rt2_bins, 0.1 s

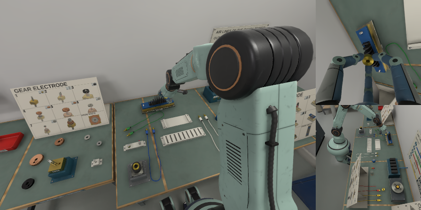R 576 -45 133, 47 -4 -88, -48 82 -30, 22, tips 0 -20 146, 16 9 145, -16 10 145. Base. Camera 51 185 650, 66 -22 -72, -32 -95 0

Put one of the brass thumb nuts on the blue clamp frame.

0 136 149 128 122 146 155 242 128 128 128 128 128 128 127 128 129 128 128 128
